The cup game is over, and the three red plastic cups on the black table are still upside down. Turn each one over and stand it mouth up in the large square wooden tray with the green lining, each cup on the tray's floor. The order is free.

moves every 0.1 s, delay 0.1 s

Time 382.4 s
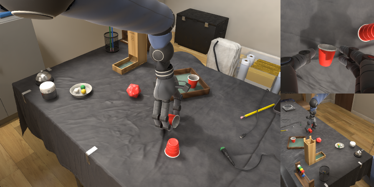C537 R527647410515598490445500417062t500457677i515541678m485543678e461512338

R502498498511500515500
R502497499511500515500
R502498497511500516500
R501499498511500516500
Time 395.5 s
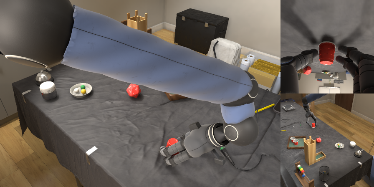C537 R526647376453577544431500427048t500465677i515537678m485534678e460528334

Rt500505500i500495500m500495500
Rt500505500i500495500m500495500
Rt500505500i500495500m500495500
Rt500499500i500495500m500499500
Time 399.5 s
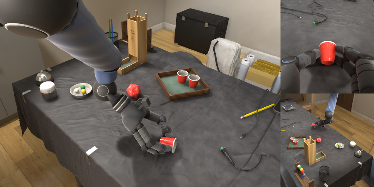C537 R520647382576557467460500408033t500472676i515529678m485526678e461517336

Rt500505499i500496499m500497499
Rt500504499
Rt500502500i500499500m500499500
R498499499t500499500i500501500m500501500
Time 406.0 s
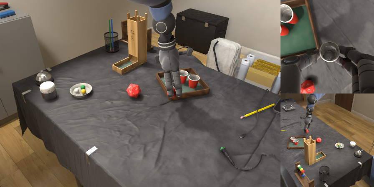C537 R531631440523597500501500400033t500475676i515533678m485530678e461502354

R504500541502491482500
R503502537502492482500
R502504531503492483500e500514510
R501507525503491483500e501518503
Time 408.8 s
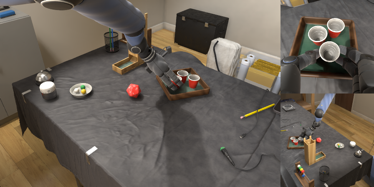C537 R536644468562577518528500404039t500472677i515536678m485532678e461516363

R489474498i500506500m500506500
R484461496i500502500m500504500
R481453496i500498500
R480449496e500475487
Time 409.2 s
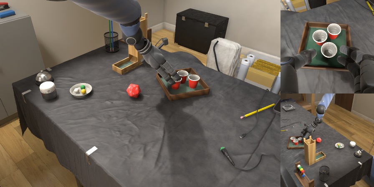C537 R531632467562576519529500404058t500460677i515542678m485539678e461510358

R480449496
R481451497
R483457497
R490472498
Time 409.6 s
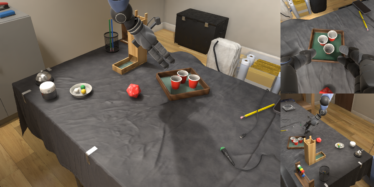C537 R522611465562576519529500404058t500459677i515540678m485539678e461499350

hold
hold
hold
hold
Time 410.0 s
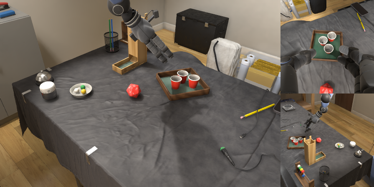C537 R521607465562577518529500404058t500459677i515540678m485539678e461496349

hold
hold
hold
hold
hold
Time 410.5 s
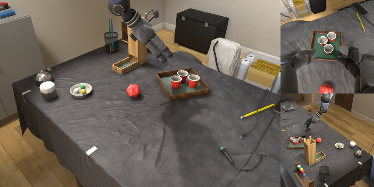C537 R521607465562577518528500404058t500459677i515540678m485539678e461496349

hold
hold
hold
hold
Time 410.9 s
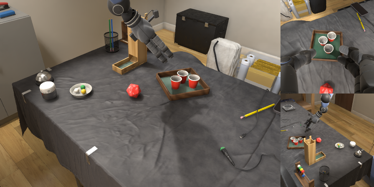C537 R521607465562577518528500404058t500459677i515540678m485539678e461496349

hold
hold
hold
hold
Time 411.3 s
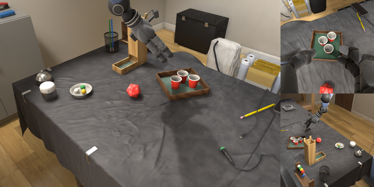C537 R521607465562577518528500404058t500459677i515540678m485539678e461496349

done
